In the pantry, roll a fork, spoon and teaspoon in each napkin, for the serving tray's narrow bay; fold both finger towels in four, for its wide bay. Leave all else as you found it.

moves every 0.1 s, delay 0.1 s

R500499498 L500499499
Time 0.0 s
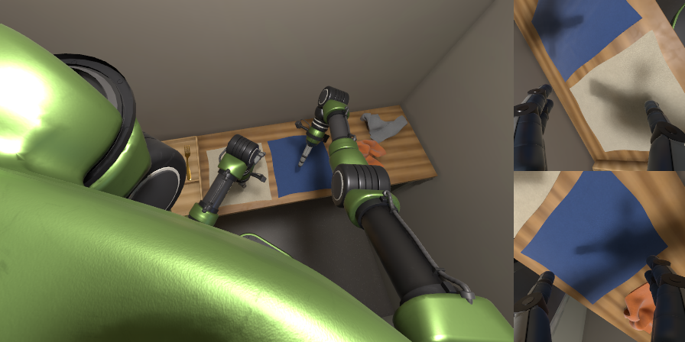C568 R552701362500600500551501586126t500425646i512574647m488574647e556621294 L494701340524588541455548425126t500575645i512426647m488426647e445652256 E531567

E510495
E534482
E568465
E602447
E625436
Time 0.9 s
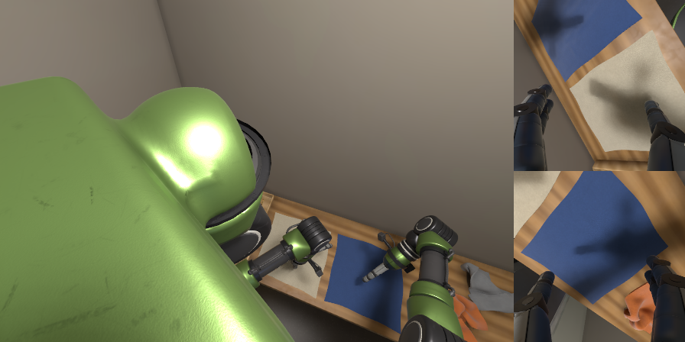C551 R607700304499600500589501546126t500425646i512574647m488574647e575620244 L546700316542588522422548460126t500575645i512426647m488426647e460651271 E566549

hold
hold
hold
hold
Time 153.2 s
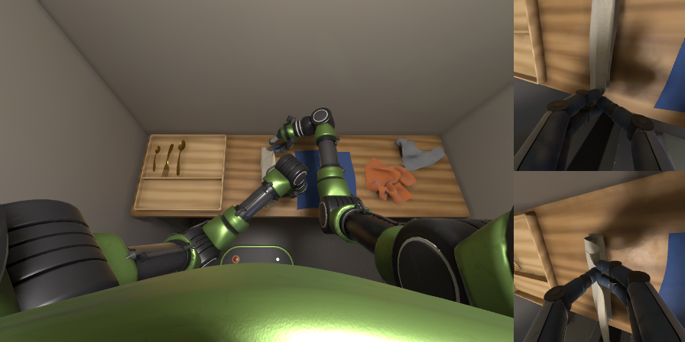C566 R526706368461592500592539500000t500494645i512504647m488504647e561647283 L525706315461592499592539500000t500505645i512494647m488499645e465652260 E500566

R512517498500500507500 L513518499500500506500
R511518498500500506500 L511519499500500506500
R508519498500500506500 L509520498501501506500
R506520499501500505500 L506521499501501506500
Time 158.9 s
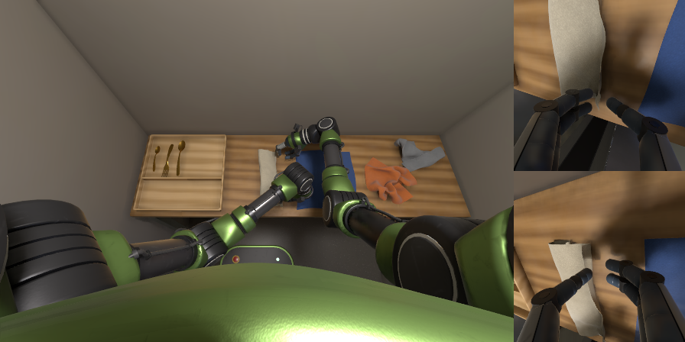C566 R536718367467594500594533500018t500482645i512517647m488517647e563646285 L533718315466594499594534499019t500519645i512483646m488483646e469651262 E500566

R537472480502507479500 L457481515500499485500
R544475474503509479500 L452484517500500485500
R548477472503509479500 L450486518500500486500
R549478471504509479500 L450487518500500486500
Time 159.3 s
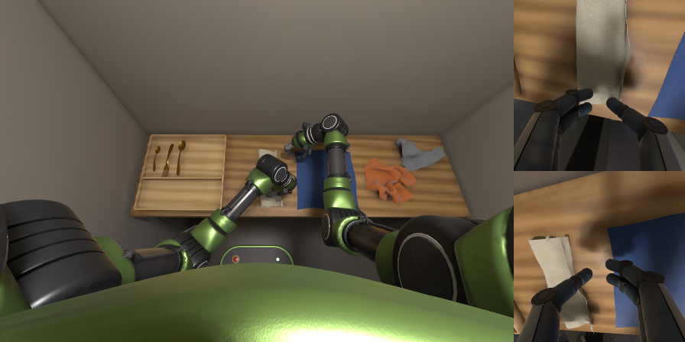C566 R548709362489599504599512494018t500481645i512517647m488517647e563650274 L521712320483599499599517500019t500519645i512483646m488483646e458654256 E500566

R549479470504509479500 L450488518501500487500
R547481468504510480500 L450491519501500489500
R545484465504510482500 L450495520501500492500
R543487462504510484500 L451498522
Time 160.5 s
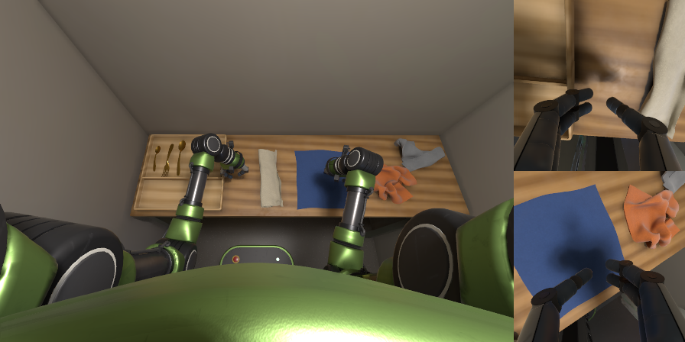C566 R586698332536592513589470465018t500481645i512517647m488517647e557654237 L482709340500600500600500500019t500519645i512483646m488483646e451654255 E500566

R501499498 L499499500500500500500
hold
hold
B500496500
B500486500
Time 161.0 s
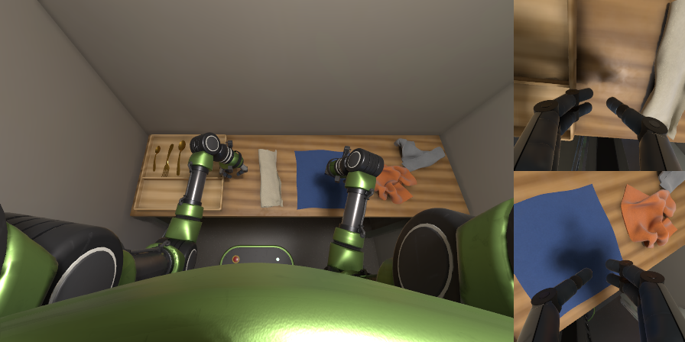C566 R587698331537592513588469465018t500481645i512517647m488517647e557654236 L481709340500600499600500500019t500519645i512483646m488483646e451654255 E500566

B500471500
B500457501
L507499499 B500447501
B500444501
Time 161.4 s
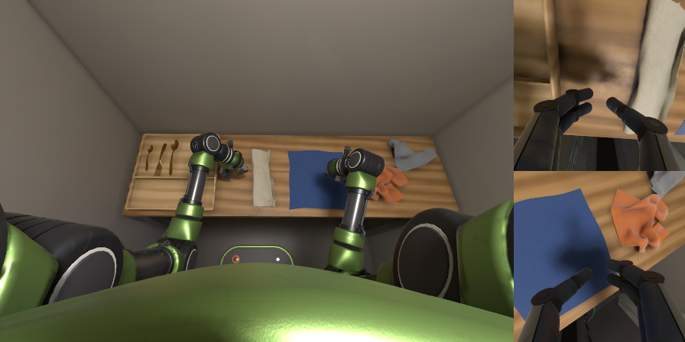C566 R587696332538592513588469465018t500481645i512517647m488517647e556652237 L482708341501600499600499499019t500519645i512483646m488483646e450653256 E500566

B500447500
B500456500
B500469500
B500485500
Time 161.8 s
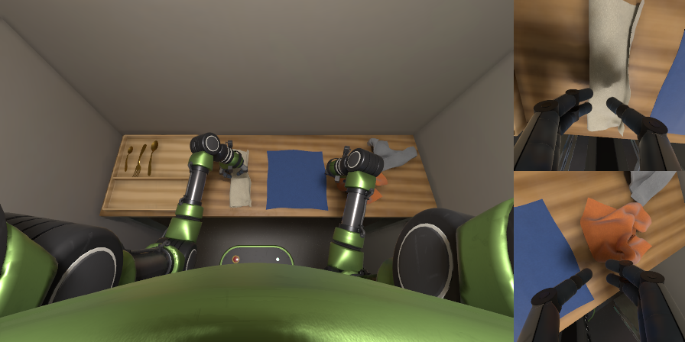C566 R583699333536592513589470465018t500481645i512517647m488517647e550654238 L478709341499600499600501500019t500519645i512483646m488483646e444654256 E500566

hold
hold
hold
hold
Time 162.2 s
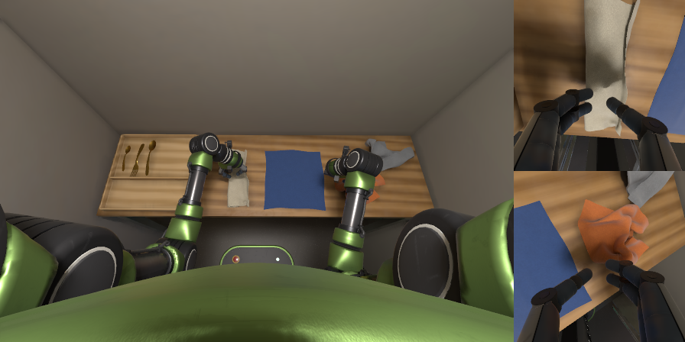C566 R582698333537592513588469465018t500481645i512517647m488517647e553654237 L477709341500600499600500500019t500519645i512483646m488483646e447654256 E500566

hold
hold
hold
hold
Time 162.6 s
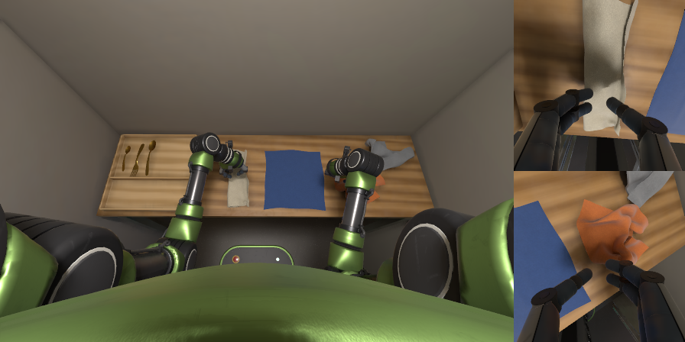C566 R583698332537592513588469465018t500481645i512517647m488517647e553654237 L478709341500600499600500500019t500519645i512483646m488483646e447654256 E500566

hold
L498503499t500507500i500492500m500492500
L499506500500500499500t500516500i500484500m500484500
L499511500t500520500i500479500m500479500
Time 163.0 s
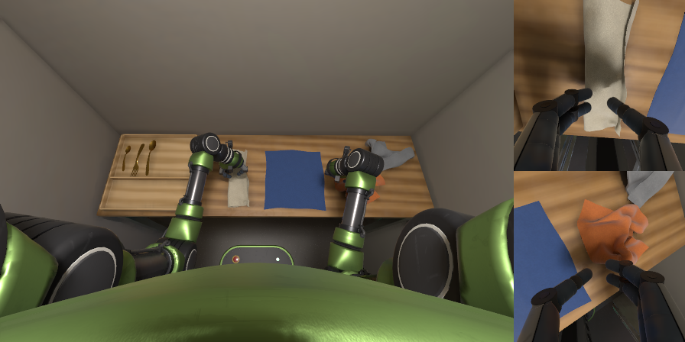C566 R583698333537592513588469465018t500481645i512517647m488517647e554654238 L478710341500600499600500500025t500522645i512480646m488480646e447654256 E500566

L499515501500500498500
L498518501501500498500i500491500m500491500
L497519502501500498500
L497519502501500498500
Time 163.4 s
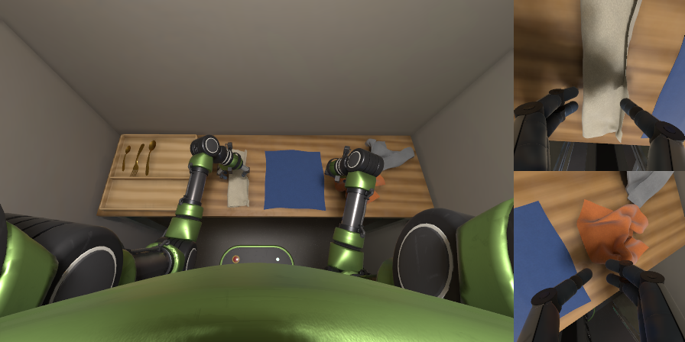C566 R583698333537592513588469465018t500481645i512517647m488517647e553654238 L477714342502600500600498500060t500539645i512462646m488462646e447654256 E500566

L498519502500500498500
L499519502
L500519501
L500516500500500499500
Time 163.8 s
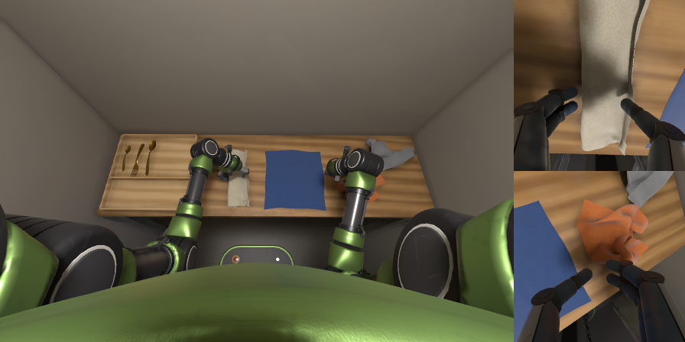C566 R583698333537592513588469465018t500481645i512517647m488517647e553654238 L477720343504600499600496500061t500539645i512461647m488461647e447654258 E500566

L500513500
hold
hold
hold
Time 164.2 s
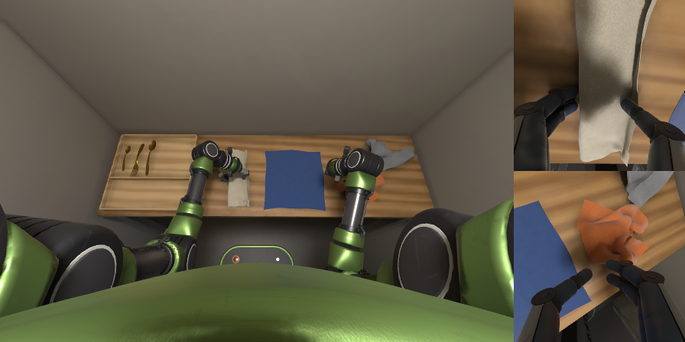C566 R583698332537592513588469465018t500481645i512517647m488517647e553654237 L477725343505600499600495500061t500539645i512461647m488461647e447654259 E500566

hold
L500500499
hold
L501500499
hold
L501500499
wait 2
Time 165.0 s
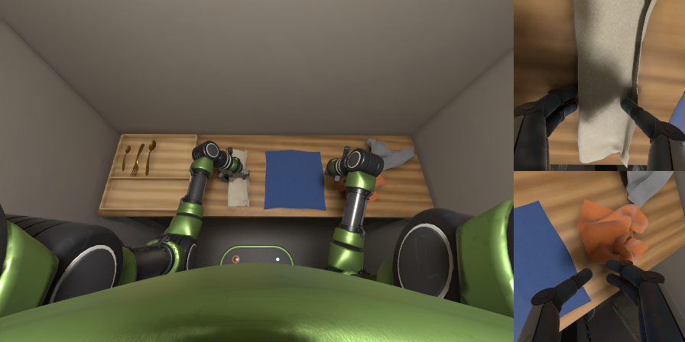C566 R583698332537592513588469465018t500481645i512517647m488517647e553654238 L477725343505600500600495500062t500539645i512461646m488461647e447654259 E500566

Lt500495500i500505500m500505500
hold
Lt500495500m500505500
Lt500495500i500505500m500505500
Lt500495500i500505500m500505500
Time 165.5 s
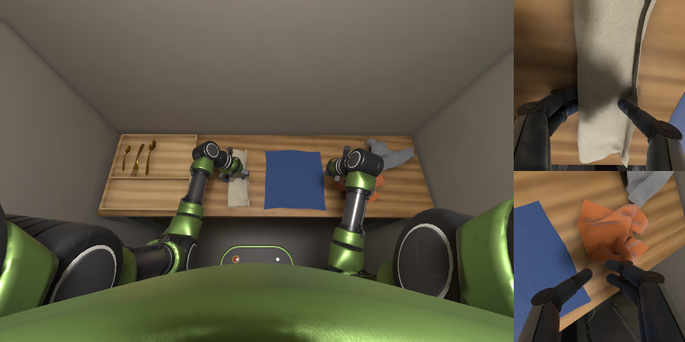C566 R583698333537592513588469465018t500481645i512517647m488517647e553654238 L477725343505600500600495500053t500535645i512465646m488465647e447654259 E500566

Lt500495500i500505500m500505500
Lt500495500i500505500m500505500
Lt500495500i500505500m500505500
Lt500495500i500505500m500505500
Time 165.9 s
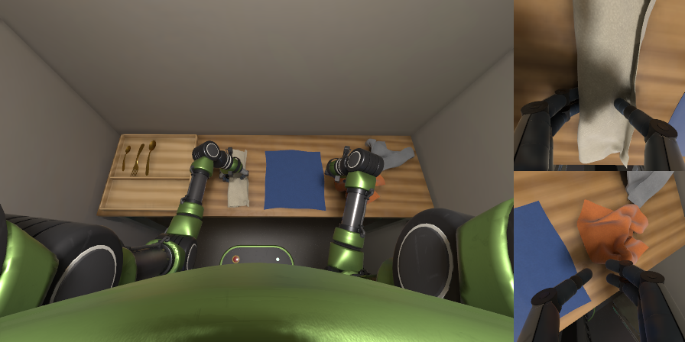C566 R583698333537592513588469465018t500481645i512517647m488517647e553654238 L477725343505600500600495500042t500529645i512470647m488470647e447654259 E500566

Lt500495500i500505500m500505500
Lt500496500i500505500m500505500
Lt500496500i500505500m500505500
Lt500496500i500505500m500505500
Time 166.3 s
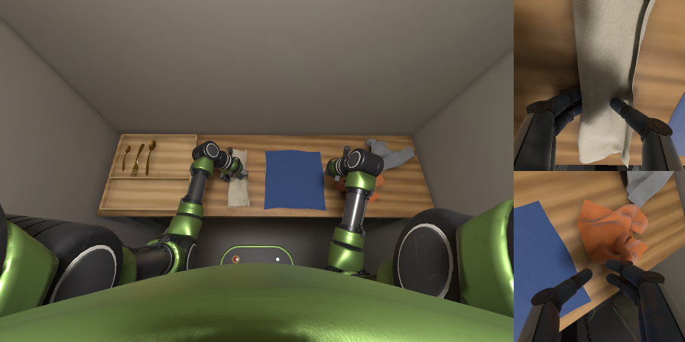C566 R583698333537592513588469465018t500481645i512517647m488517647e553654237 L477725343505600500600495500031t500523645i512476647m488476647e447654259 E500566

Lt500496500i500505500m500505500
Lt500496500i500505500m500505500
Lt500495500i500505500m500505500
Li500505500m500505500
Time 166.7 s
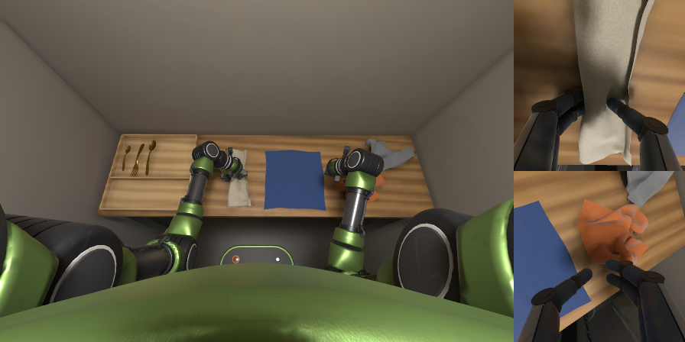C566 R583698332537592513588469465018t500481645i512517647m488517647e553654238 L477725343505600500600495500021t500519645i512481647m488481647e447654259 E500566

Lt500495500i500506500m500505500
Lt500495500i500506500m500505500
Lt500495500i500506500m500506500
Lt500494500i500507500m500506500
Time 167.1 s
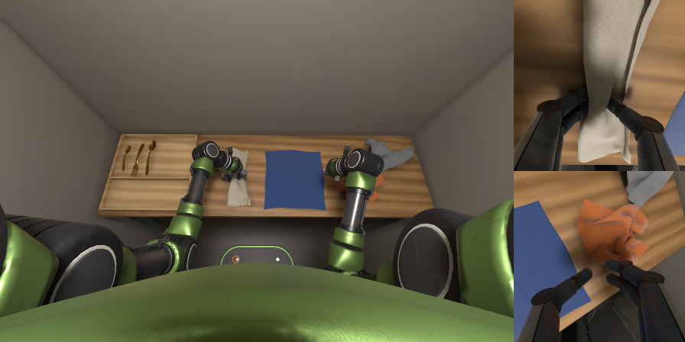C566 R583698333537592513588469465018t500481645i512517647m488517647e553654238 L477725343505600500600495500013t500515646i512485647m488486647e447654259 E500566

Lt500494499i500507499m500506499
Li500502499m500506500
Lt500499499m500506499
Lt500499499m500507499
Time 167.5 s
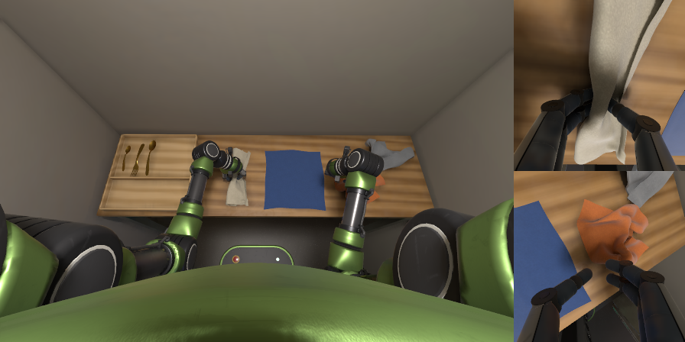C566 R583698333537592513588469465018t500481645i512517647m488517647e553654238 L477725343505600500600495500007t500513646i512487648m488490648e447654259 E500566

Lm500508499
Lm500508499
Lt500497499i500503499m500504498
Lt500490496i500508497m500508495
